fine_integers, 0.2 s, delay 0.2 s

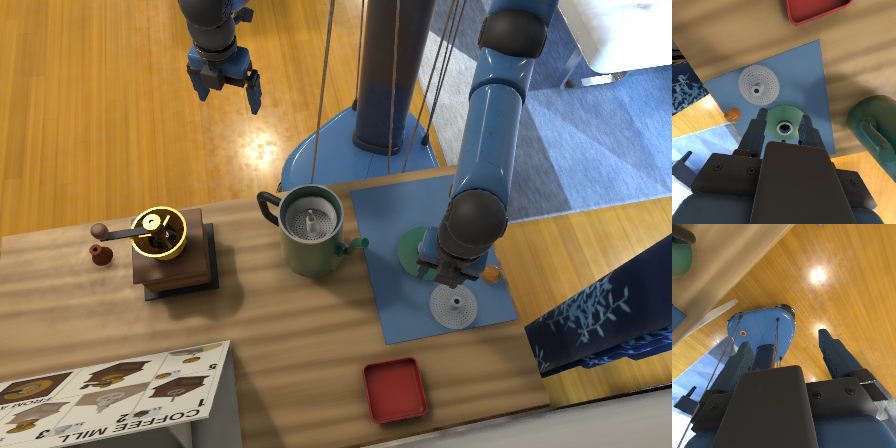R 358 -243 969, 0 0 -100, 0 -100 0, 94. L 576 211 934, 0 -1 -100, -3 -100 1, 46. Base. Camera 897 102 1739, -41 -9 -91, -28 96 2
35758,-24293,96857,31412,-65,47,9400,57591,21138,93384,31345,-434,-62,4603,0,0,0

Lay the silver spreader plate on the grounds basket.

35751,-24303,96873,31410,-64,42,9400,58438,25842,87729,31383,1262,58,4603,3,23,1
